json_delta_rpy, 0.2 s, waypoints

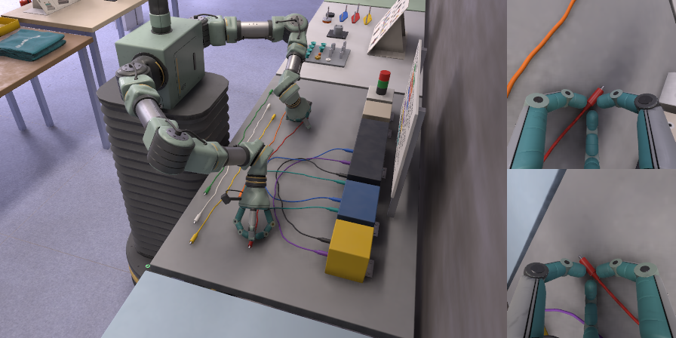R 478 -411 7, 13 -57 -81, -19 79 -59, 18, tips 0 -18 133, 15 8 132, -16 8 132. L 470 254 7, 22 55 -81, 29 75 59, 18, tips 0 17 132, 15 -7 132, -15 -8 133. Base. Camera 733 -1167 896, -25 74 -62, 95 32 1

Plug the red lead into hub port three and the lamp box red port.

{"right": {"position": {"x": -0.2, "y": -0.4, "z": -1.7}, "rotation": {"roll": 0.0, "pitch": 0.1, "yaw": -0.1}, "grip": 0.03, "thumb": {"thumb_x": 0.0, "thumb_y": 8.7, "thumb_z": 0.0}, "index": {"index_x": -6.4, "index_y": -3.2, "index_z": 0.9}, "middle": {"middle_x": 7.5, "middle_y": -3.0, "middle_z": 0.8}}, "left": {"position": {"x": 0.0, "y": 0.6, "z": -2.3}, "rotation": {"roll": 0.1, "pitch": 0.1, "yaw": 0.1}, "grip": 0.03, "thumb": {"thumb_x": 0.0, "thumb_y": -7.1, "thumb_z": 0.0}, "index": {"index_x": -6.4, "index_y": 2.1, "index_z": 0.2}, "middle": {"middle_x": 7.4, "middle_y": 3.1, "middle_z": -0.3}}, "base": {"forward": -0.2, "left": 0.0, "turn_left": 0.0}}
